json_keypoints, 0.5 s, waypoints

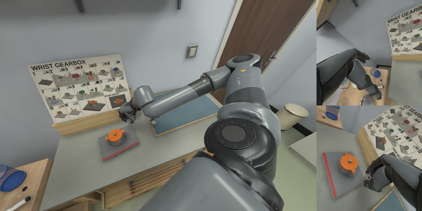R 491 -151 131, 0 0 -100, 90 44 0, 18, tips 17 31 123, 25 66 125, 6 66 124, -14 43 56. L 480 218 432, 0 0 -100, -92 -40 0, 96, tips 17 13 122, 29 -106 123, 6 -107 125, -18 -107 121. Base. Head -38 45. Camera 114 -51 602, 55 -44 -71, -62 -78 0
{"right": {"points": [490.1, -151.1, 251.1, 473.4, -160.0, 131.0, 507.8, -142.9, 131.1], "thumb": [17.4, 31.1, 123.0], "index": [25.3, 66.1, 124.6], "middle": [5.6, 65.9, 124.3], "ring": [-13.5, 42.5, 56.3]}, "left": {"points": [480.0, 217.6, 552.1, 426.4, 194.7, 432.2, 532.9, 240.6, 432.0], "thumb": [16.9, 12.6, 122.0], "index": [29.1, -106.0, 123.5], "middle": [5.6, -106.9, 124.6], "ring": [-18.0, -107.0, 121.0]}, "base": [0.0, 0.0, 0.000], "head": [-0.671, 0.786]}

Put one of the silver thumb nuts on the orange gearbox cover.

{"right": {"points": [482.6, -102.8, 234.8, 474.0, -109.6, 114.8, 493.1, -96.2, 114.9], "thumb": [17.6, 40.6, 120.5], "index": [25.2, 62.0, 123.7], "middle": [5.6, 59.9, 122.3], "ring": [-13.4, 42.6, 56.2]}, "left": {"points": [480.2, 217.9, 551.9, 426.5, 195.1, 432.1, 533.2, 240.7, 431.7]}}
